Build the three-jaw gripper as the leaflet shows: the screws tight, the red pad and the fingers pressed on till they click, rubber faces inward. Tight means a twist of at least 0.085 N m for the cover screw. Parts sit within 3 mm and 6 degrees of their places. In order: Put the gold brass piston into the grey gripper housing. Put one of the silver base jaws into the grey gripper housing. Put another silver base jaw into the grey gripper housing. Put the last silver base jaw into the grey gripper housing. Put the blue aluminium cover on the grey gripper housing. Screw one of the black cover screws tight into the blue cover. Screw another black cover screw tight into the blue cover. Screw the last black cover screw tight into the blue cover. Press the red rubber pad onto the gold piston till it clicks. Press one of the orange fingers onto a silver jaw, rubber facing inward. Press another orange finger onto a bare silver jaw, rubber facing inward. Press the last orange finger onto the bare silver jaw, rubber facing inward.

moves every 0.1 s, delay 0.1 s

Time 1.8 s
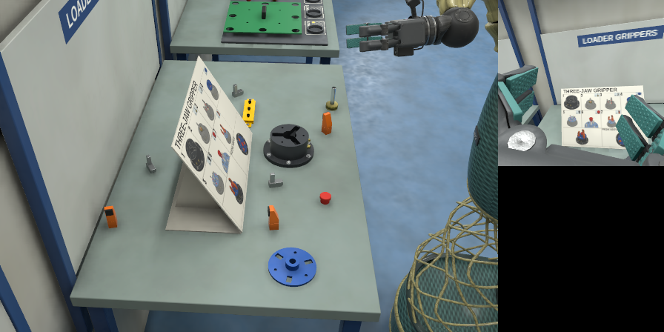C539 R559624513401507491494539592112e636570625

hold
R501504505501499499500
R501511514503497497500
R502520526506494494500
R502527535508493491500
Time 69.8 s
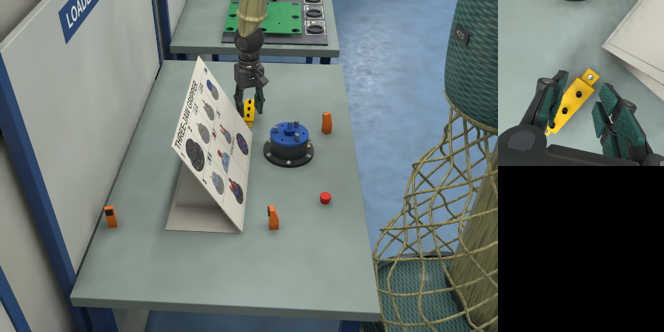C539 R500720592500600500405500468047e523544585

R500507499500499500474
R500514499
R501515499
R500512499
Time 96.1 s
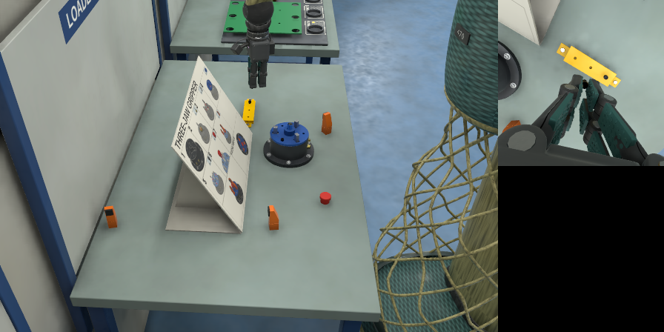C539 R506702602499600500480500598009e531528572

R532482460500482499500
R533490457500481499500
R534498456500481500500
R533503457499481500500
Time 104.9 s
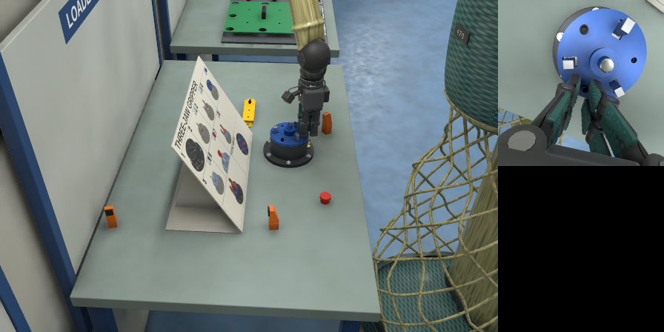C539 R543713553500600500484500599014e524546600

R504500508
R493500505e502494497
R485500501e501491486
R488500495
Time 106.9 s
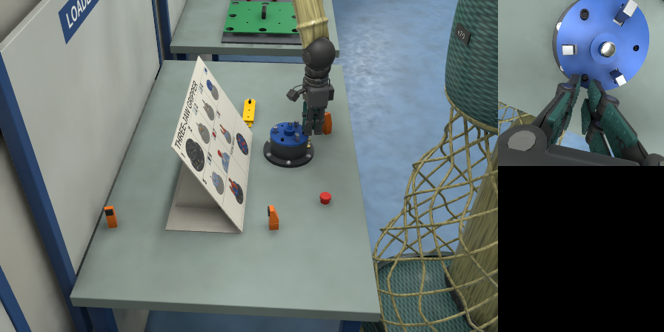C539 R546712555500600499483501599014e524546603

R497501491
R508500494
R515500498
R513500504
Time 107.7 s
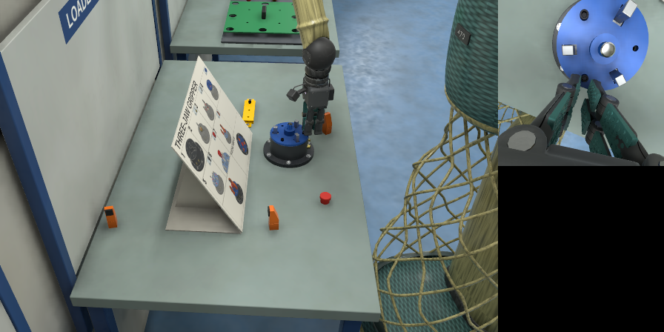C539 R545712554500600499483501599014e524546603

R496500491
R508500494
R515500498
R513501501
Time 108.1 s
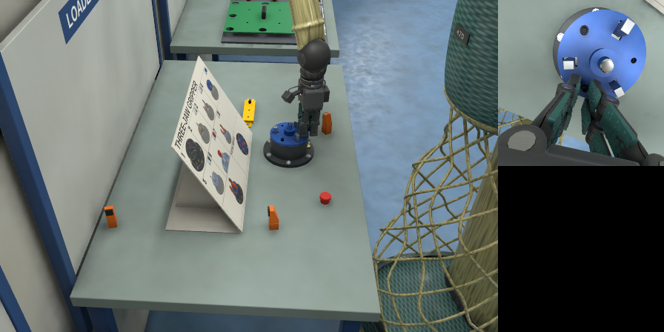C539 R543712553500600500484500599014e524545600

R506501502
R502501502
hold
R500500500
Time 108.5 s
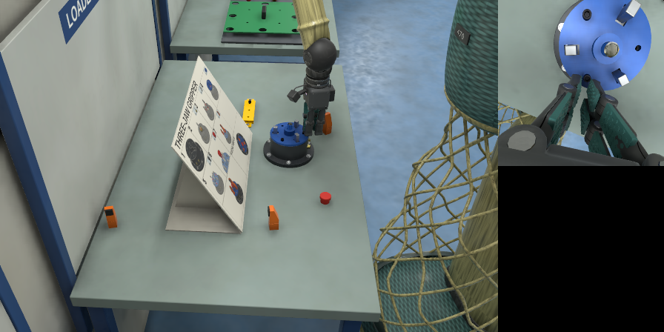C539 R546712554500600500484500599012e524547603

hold
R499499500500497500504e500495491
R495500501500481500500
R491500502500463500500
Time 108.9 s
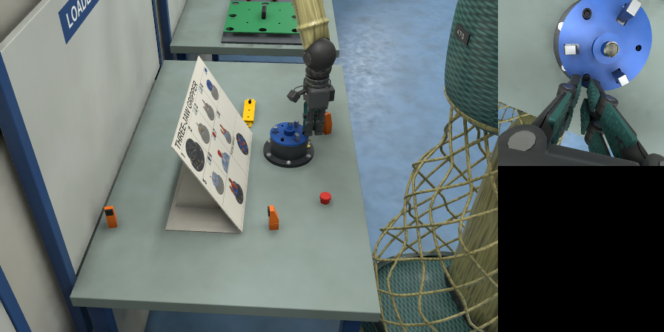C539 R546712554500600500482500598013e524547602

R492500503500455500497
R495499504500457500484
R498499503500474500500
R501499500
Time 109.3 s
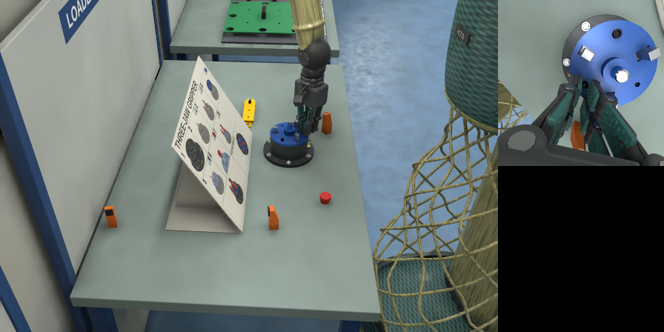C539 R543713556500600500429500570009e525539584

hold
R502499499501504500500
R503499497500522500500e499504514
R504499495500541500500
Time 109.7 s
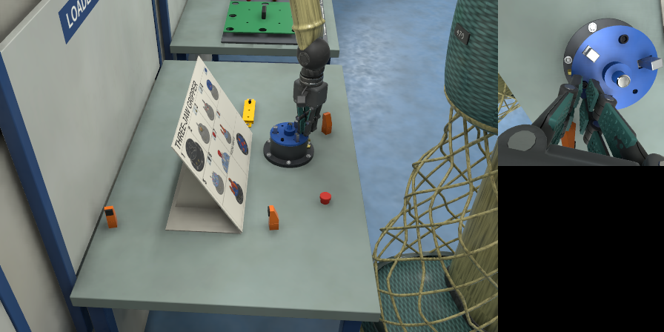C539 R543713556500600500425500566009e525539581

R504499494499549500500
R503499493499550500500
R502499493499551500500
R501499493499548500500e502527551
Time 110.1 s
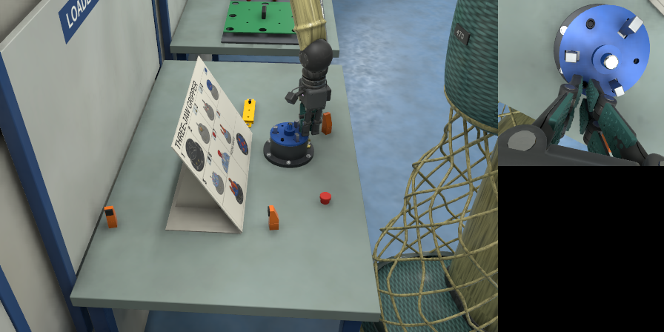C539 R544713554500600501483499598009e524546599

R501499496499529500500e502517531
R501499498499511500500e501506513
hold
hold
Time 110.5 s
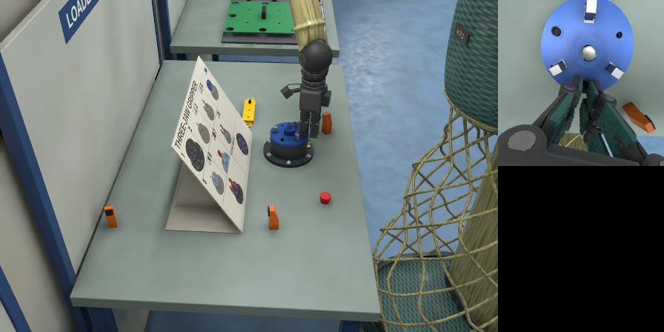C539 R544713552500600500529500596009e524553613

R500499498500521500500
R499499496500538500500
R500499497499528500500
hold
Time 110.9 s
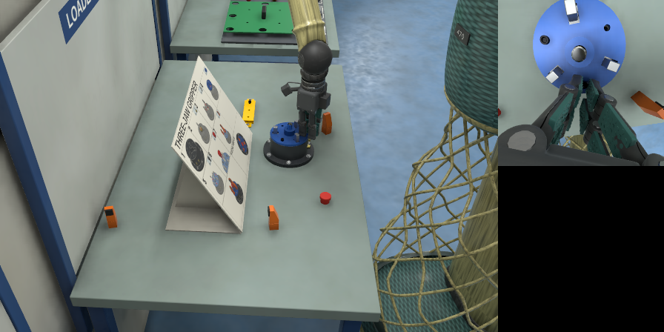C539 R543713551500600501555499583009e525558619

R502499500500502500500
hold
R501499500500503500500
R500500498500521500500e501508510
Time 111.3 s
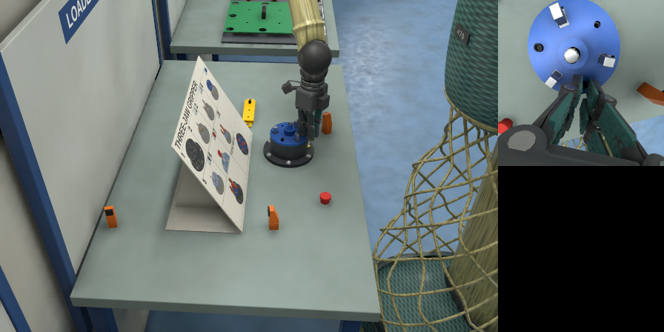C539 R543713551500600500563500578009e525560622

R498500497501536500500
R499500498500527500500
hold
hold
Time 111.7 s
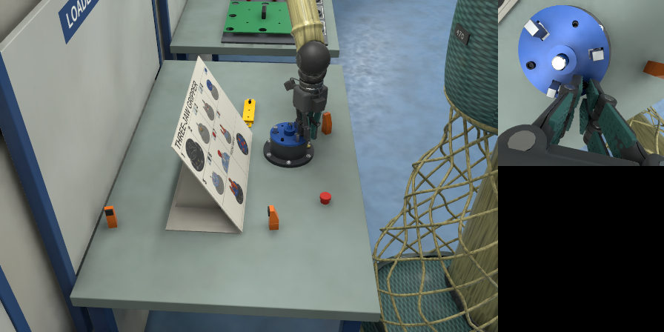C539 R542713550500600500586500550009e526565628

hold
R500500499
hold
hold
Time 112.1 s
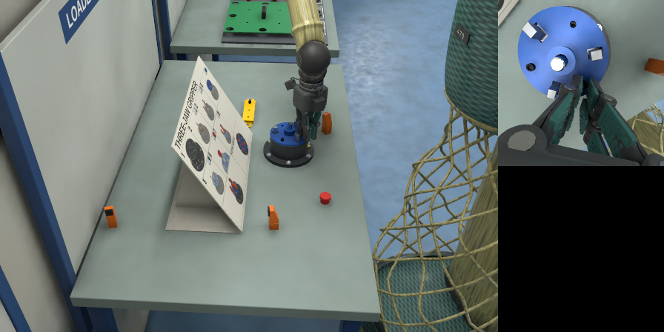C539 R542713550500600500587500549009e526565628

hold
R501500500500500500515
R501500500500500500504
R502499500500491500500
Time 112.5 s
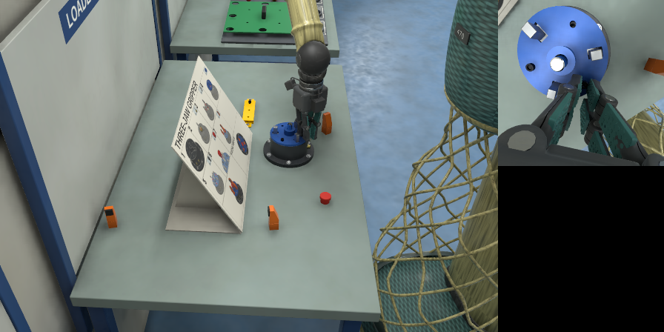C539 R542713550500600500587500549011e526565628

R503500502500471500500
R505499504500454500500
R505499505500448500500e496470464
R504499506500447500500e496468456
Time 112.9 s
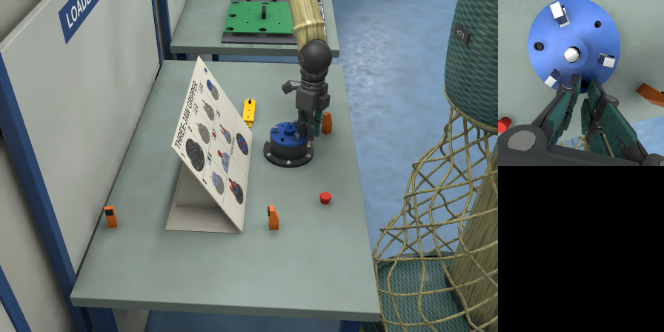C539 R544713551500600500553500585013e525560622

R502499506500447500500
R500499505500455500500
R500499503501476500500
hold
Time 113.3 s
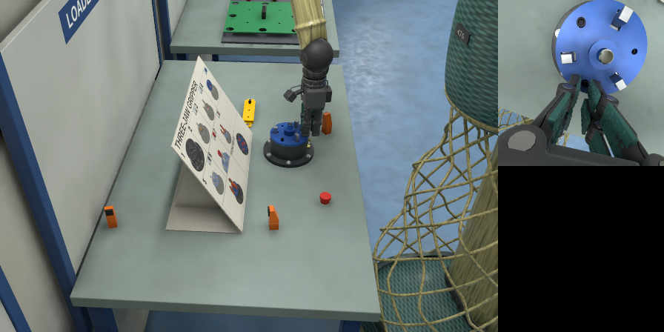C539 R544712554500600500485500599013e524548604

R500500500
hold
R502500501500500500503
R505500504500500500503
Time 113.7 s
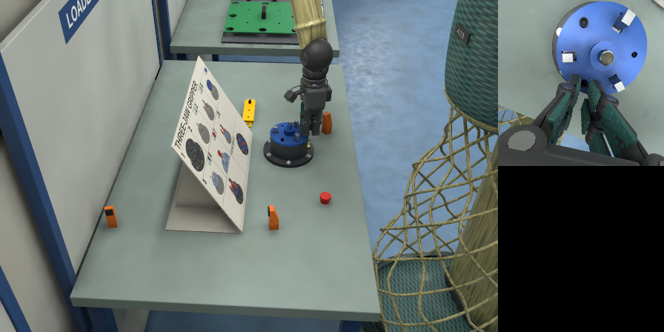C539 R544712554500600500483500599014e524546601

R504500505500501500496
R494500503
R488500498500500500500
R491501493
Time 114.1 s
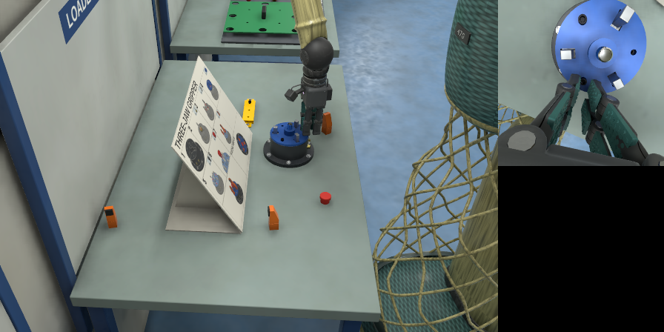C539 R544712554500600499483501599014e524546603

R500500491
R511500496
R516500500
R511500505
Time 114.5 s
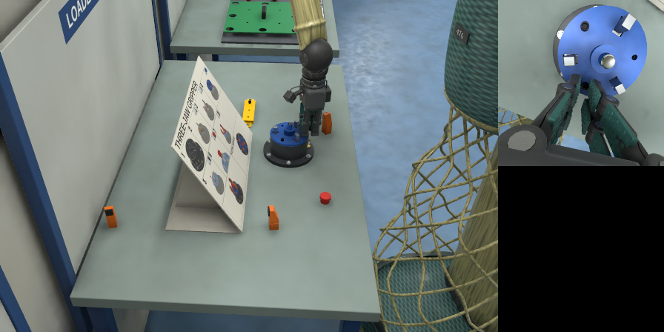C539 R545712553499600501484499599014e524546601

R500500507
R490500504e502492494
R486500499e501491485
R490501493e498496485
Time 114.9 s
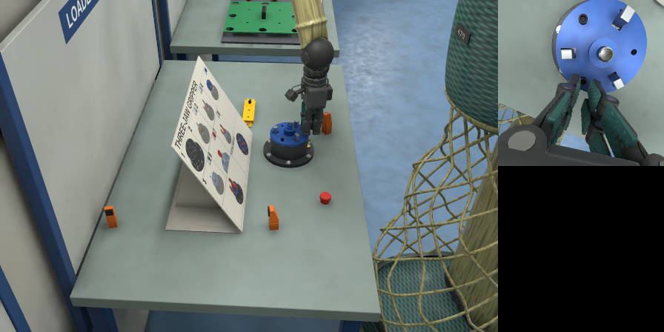C539 R544712554500600499483501599014e524546603

R500500491e498501491
R511500495
R516499500
R511499505
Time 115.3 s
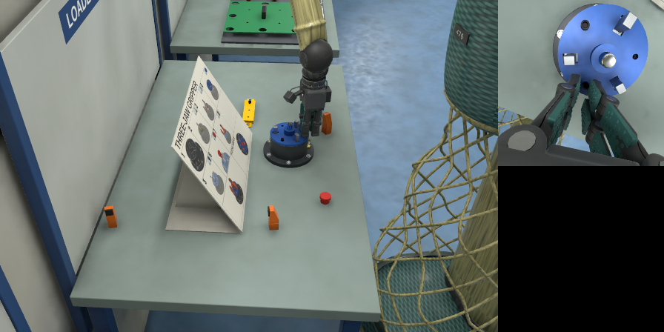C539 R545713553500600500484499599014e524546600

R500500508
R489500504
R485500499
R490500493
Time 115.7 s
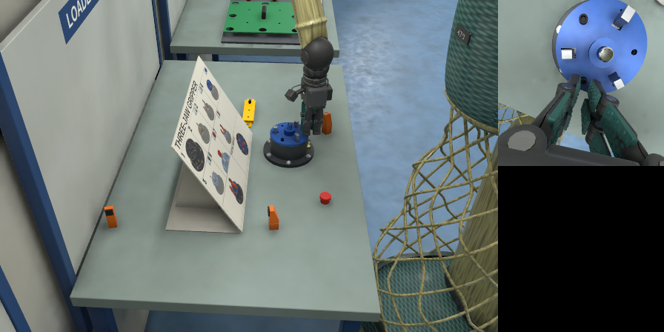C539 R544712554500600499483501599013e524546603

R500500491
R511500495
R515500500
R510500505
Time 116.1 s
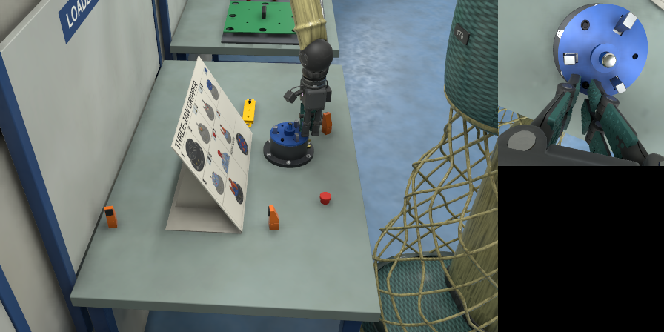C539 R545712553499600501484499599014e524546600

R501500507
R490500504
R485500499
R491500493
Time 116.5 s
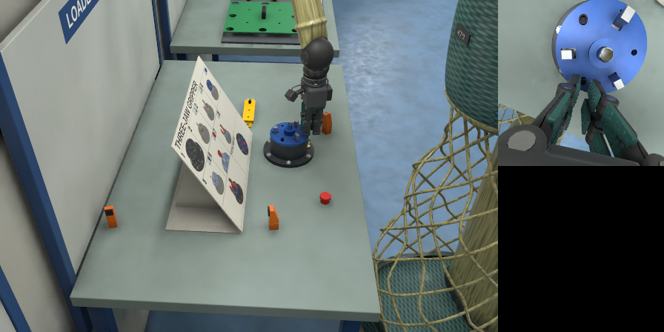C539 R544712554500600499483501599013e524547603

R499500491e497499488
R511500496
R516500499
R511500502
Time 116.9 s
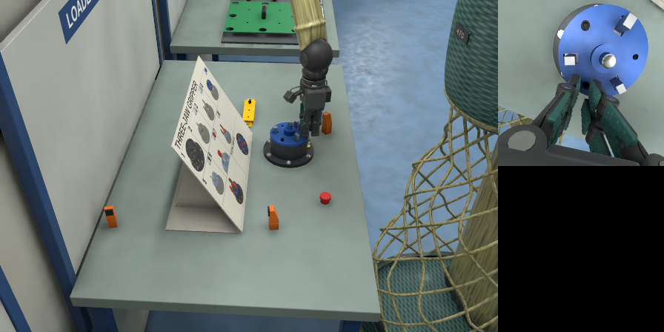C539 R545712553499600501484499599014e524546600

R505500502
R501500501
hold
hold
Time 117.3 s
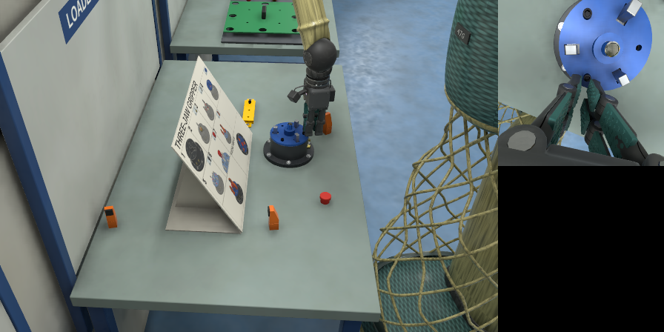C539 R546713554499600500483500599012e524547603

hold
R496500501500481500504
R491500503500461500500
R492499503500455500500e503478445
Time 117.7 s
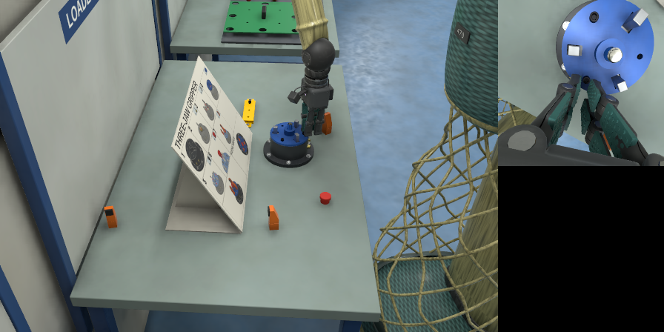C539 R545713555500600500464500593015e524546599

R495499503500458500484e504483451
R498499503501474500500e503492472
hold
hold
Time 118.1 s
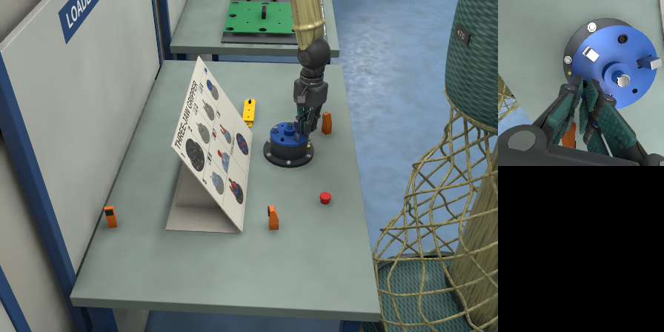C539 R543713556500600500424500565008e525539581

R502500499500504500500
R503500497500519500500
R504500496500536499500
R504500495499545499500e498516545
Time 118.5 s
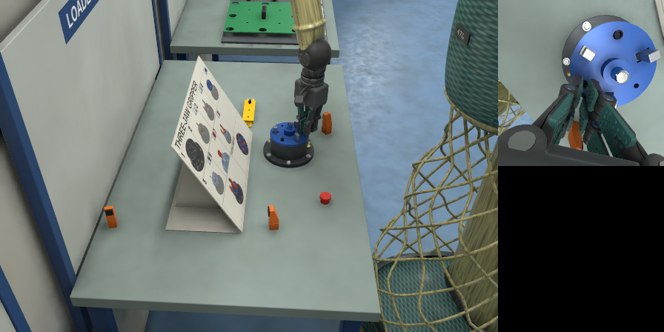C539 R543713555499600501438499578008e525540584

R504500494499546500500e498521553
R503500494499546500500e499525553
R502500494499543500500e501526547
R501501496499527500500
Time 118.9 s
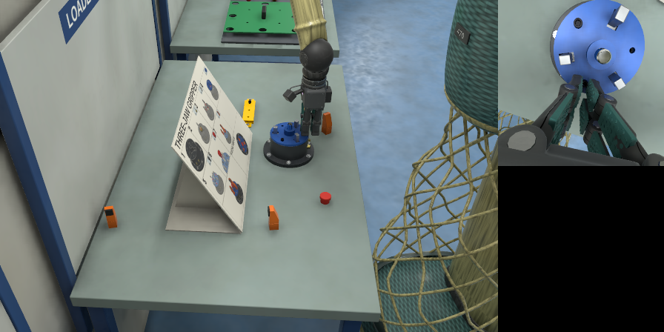C539 R544712553500600500500500600009e524547603

hold
R500501500500503499500
hold
R500501500
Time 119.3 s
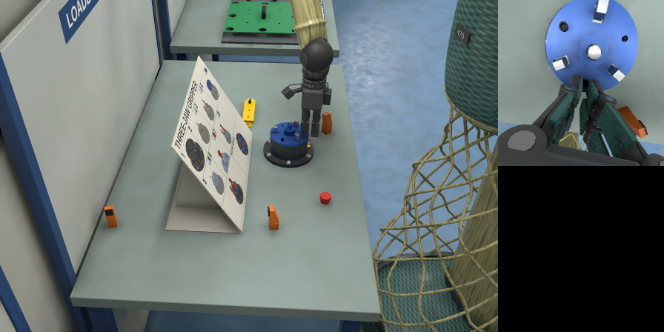C539 R544712552500600500516500599009e524551611

R500501500500504500500
R499501498500521500500
R499501496500537500500
R499501497500528500500
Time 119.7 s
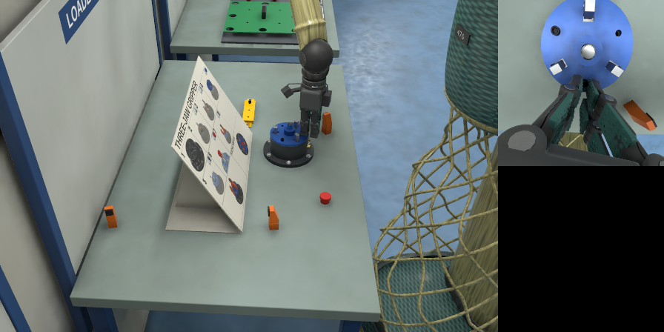C539 R544712551500600500537500593009e525554614

hold
R501501500500502500500
hold
R500501500500504500500
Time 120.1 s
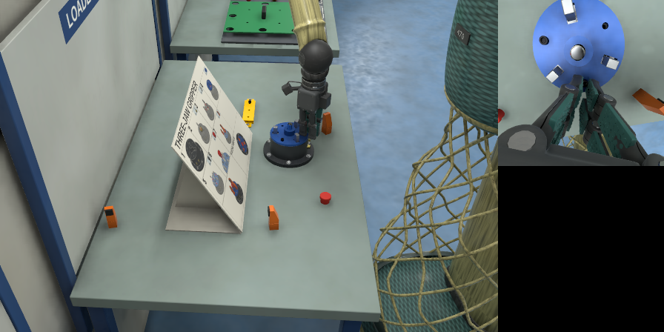C539 R544712551500600500552500585008e525558620

R499501499500521500500e501511512
R498501498500537500500
R498501499500529500500
R500501500
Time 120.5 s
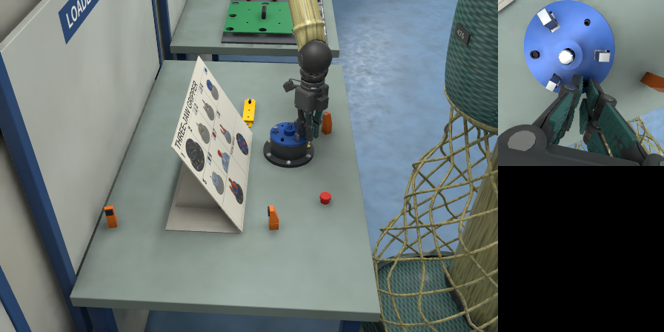C539 R543712550500600500578500563009e526562625

hold
hold
R500500499500500500500
hold
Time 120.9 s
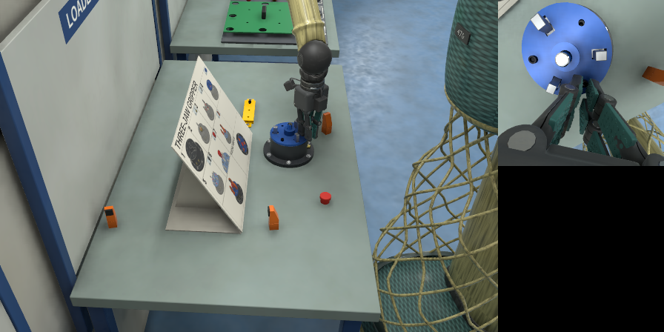C539 R543712550499600500580501560009e526564627

hold
hold
R500500500500500500515
R500500500500500500504
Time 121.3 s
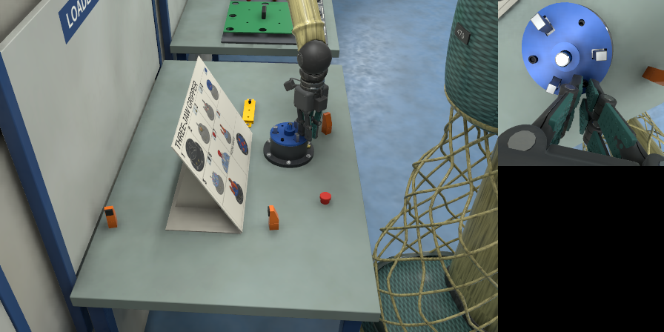C539 R543712550499600500580501560009e526564627

hold
hold
R502500500500493500500
R504500503500475499500
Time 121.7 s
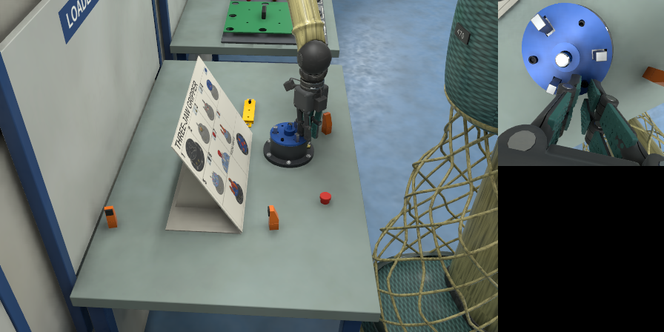C539 R542712550499600500579501561013e526564627

R504500505500460499500
R503500505500454500500e496475467
R503500505500453500500e496473461
R501499505500454500500e498474458
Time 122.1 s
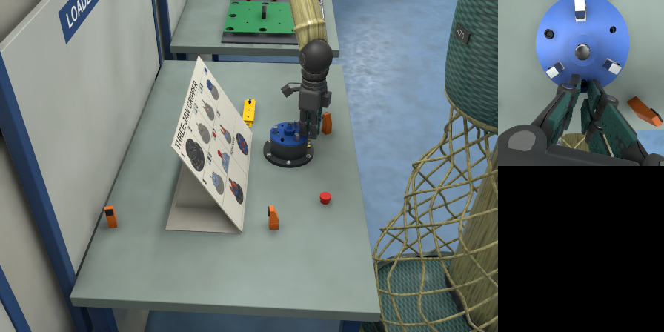C539 R544713552500600500531500595013e525556617

R500499505500453500500e499474455
R499499505500454500500e500476452
R498499505500454500500e501478449
R497500505500454500500e502481449
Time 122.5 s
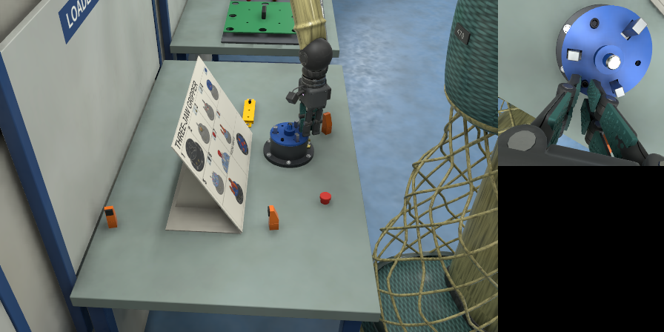C539 R544713554500600499461501592013e524545598

R497500504501460500487e502486458
R499499502501479500500e502493478
hold
R501499499
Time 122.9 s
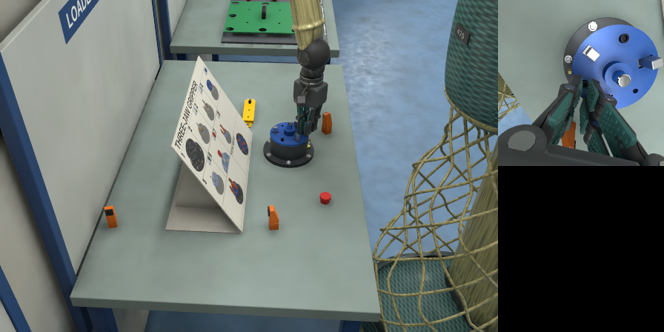C539 R543713556500600500424500565009e525539583

R502499498500507500500
R503499497500522500500e498506521
R504499495500535500500
R504500495499539500500e498516544
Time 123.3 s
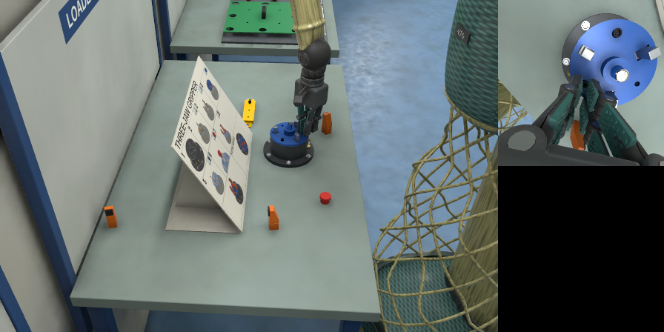C539 R543713555500600501440499580009e525540586

R503500495499540500500e499519547
R502500494499540500500e500521545
R501500495499535500500e501519538
R501500497499519500500e501511522
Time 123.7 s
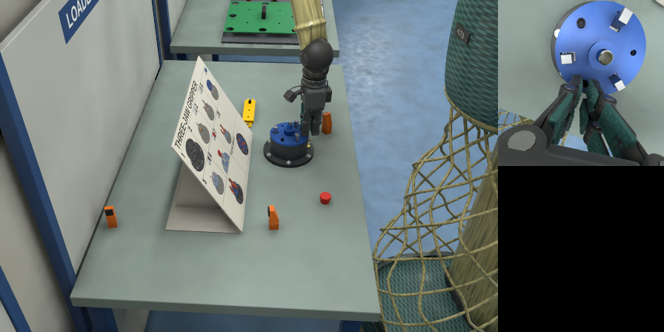C539 R544712553499600501494499600009e524548603

hold
hold
hold
hold
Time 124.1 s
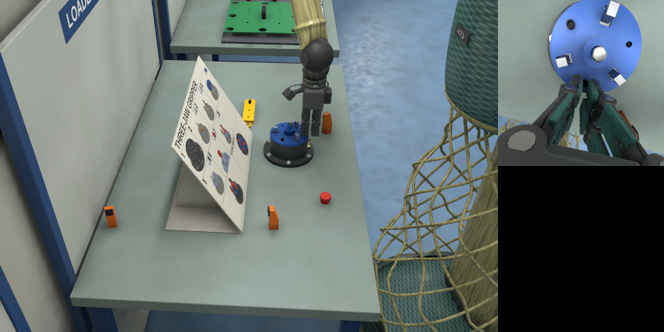C539 R544712553499600500504500600009e524550609

R500501497500522500500
R499501495500539500500
R499501497499529499500
hold
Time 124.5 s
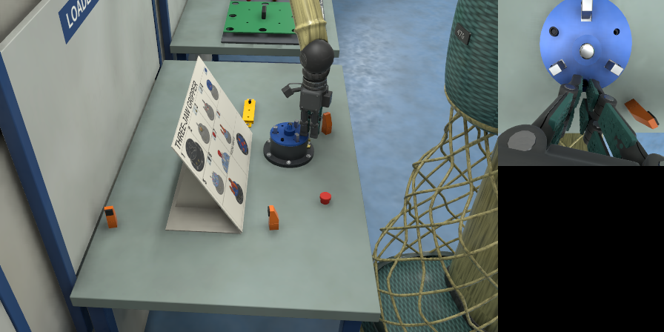C539 R544712551500600500538500593009e525556616

R500501500500502500500
hold
R500501500500504500500
R499501498500521500500e501511512
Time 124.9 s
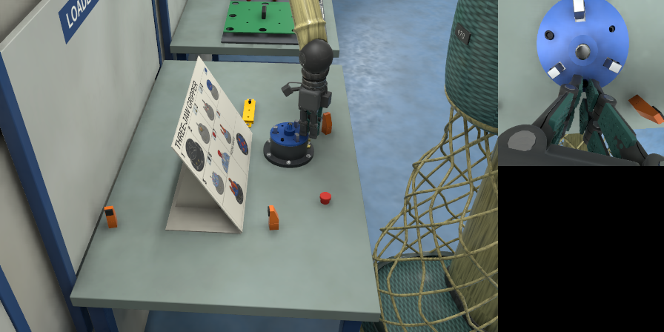C539 R544712551500600500542500591009e525557619

R498501497501537500500
R499501498500528500500
hold
R501501501
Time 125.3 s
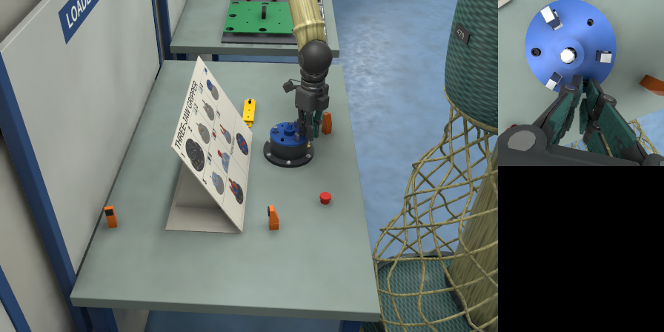C539 R543712550499600500572501570008e526563625

hold
R500500499500500500500
hold
hold
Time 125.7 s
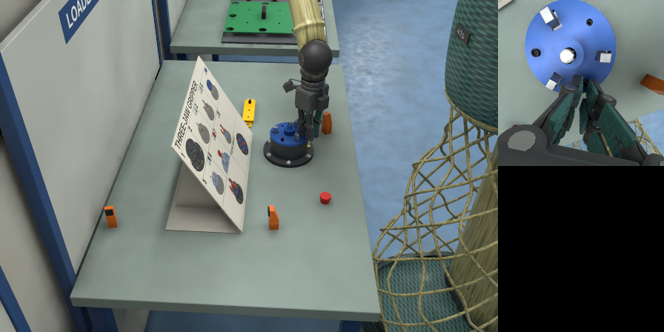C539 R543712550499600500572501569008e526563626

hold
R500500500500500500514
R500500500500500500506
hold
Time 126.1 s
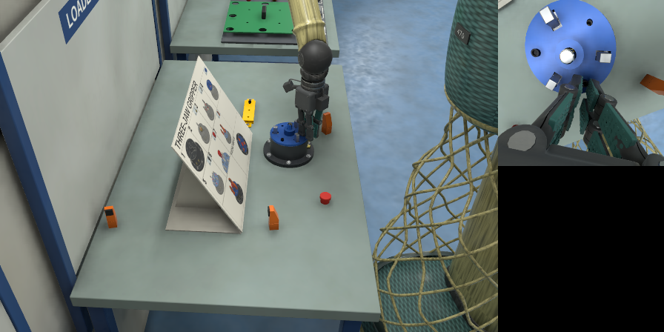C539 R543712550499600500572501569016e526563626

hold
R501499499
R501491500500501500500
R501481501
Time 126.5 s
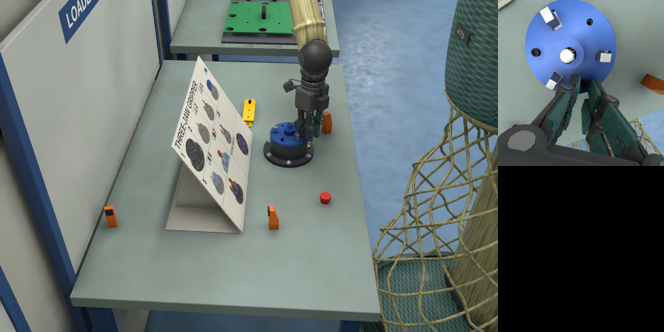C539 R543712550499600500572501569014e526563626

R500474502
R498472504501499499522
R493473512501496499500
R486475522500494500500
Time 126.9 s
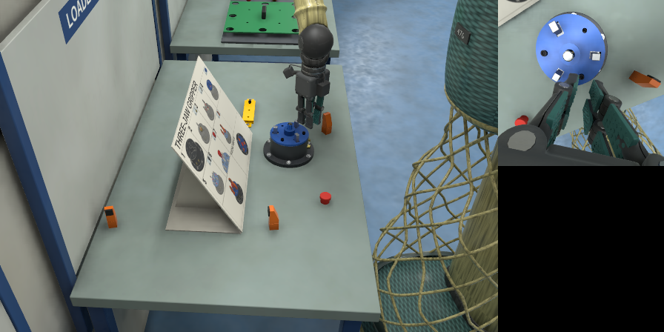C539 R542701552500600500571500570028e530553629

R480479533500491500500
R476483541500489500500
R474486544500488500500
R473489544501487500500
